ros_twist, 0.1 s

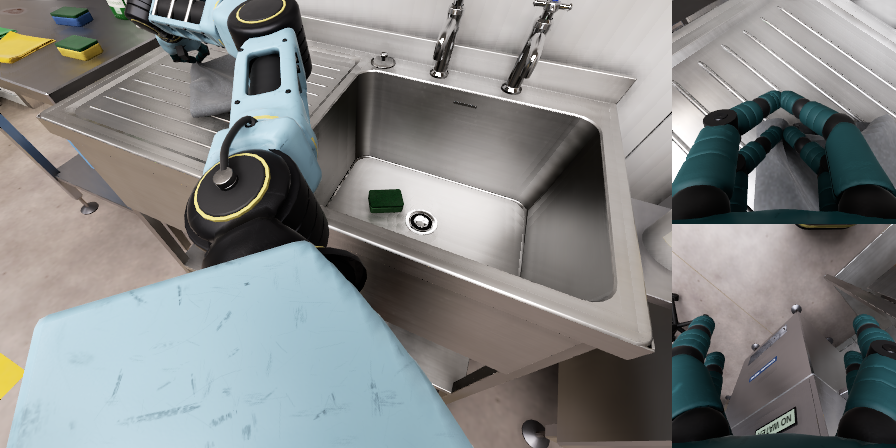R 418 -242 1033, 0 0 -100, 0 100 0, 112, tips 19 -66 131, 19 66 131, -19 66 131, -19 -66 131. L 13 926 961, 14 75 -64, 99 -9 10, 0, tips 19 3 132, 19 -8 132, -19 -8 133, -19 7 133. Camera 77 71 1298, 20 56 -80, 94 -34 0

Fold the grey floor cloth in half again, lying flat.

right_twist: {linear: {x: 0.000, y: 0.000, z: 0.000}, angular: {x: 0.00, y: 0.00, z: 0.00}}
right_gripper: {position: 0.112}
right_thumb: {thumb_x: 0.000, thumb_y: 0.000, thumb_z: 0.000}
right_index: {index_x: 0.000, index_y: 0.000, index_z: 0.000}
right_middle: {middle_x: 0.000, middle_y: 0.000, middle_z: 0.000}
right_ring: {ring_x: 0.000, ring_y: 0.000, ring_z: 0.000}
left_twist: {linear: {x: -0.048, y: 0.011, z: -0.016}, angular: {x: 0.07, y: 0.03, z: 0.02}}
left_gripper: {position: 0.000}
left_thumb: {thumb_x: 0.000, thumb_y: 0.000, thumb_z: 0.000}
left_index: {index_x: 0.000, index_y: 0.000, index_z: 0.000}
left_middle: {middle_x: 0.000, middle_y: 0.000, middle_z: 0.000}
left_ring: {ring_x: 0.000, ring_y: 0.000, ring_z: 0.000}
